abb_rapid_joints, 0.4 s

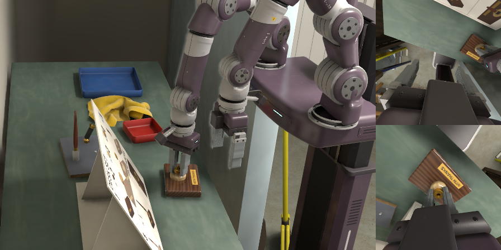R joints -26 39 35 91 0 14 169, 388 -30 901, 0 0 -100, -61 79 0, 24. L joints -3 15 13 127 0 24 3, 352 172 1068, 0 0 -100, 0 -100 0, 94. Torso joints 825. Base. Camera 1005 1367 1847, -37 -81 -46, -92 37 8
T_ROB_R: MoveAbsJ [-26.0,39.3,35.4,91.2,-0.4,13.8,168.9], vmax, fine, tool0;
T_ROB_R: g_MoveTo 23.9;
T_ROB_L: MoveAbsJ [-3.2,15.1,13.4,127.2,-0.1,24.3,3.4], vmax, fine, tool0;
T_ROB_L: g_MoveTo 94.0;
Set_torso [825.1];
Set_base [0.0,0.0,0.0];

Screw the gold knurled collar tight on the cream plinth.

T_ROB_R: MoveAbsJ [-26.1,39.3,35.4,91.2,-0.2,13.8,168.8], vmax, fine, tool0;
T_ROB_R: g_MoveTo 39.8;
T_ROB_L: MoveAbsJ [-3.3,15.2,13.4,127.1,-0.2,24.3,3.4], vmax, fine, tool0;
Set_base [0.1,0.1,0.0];
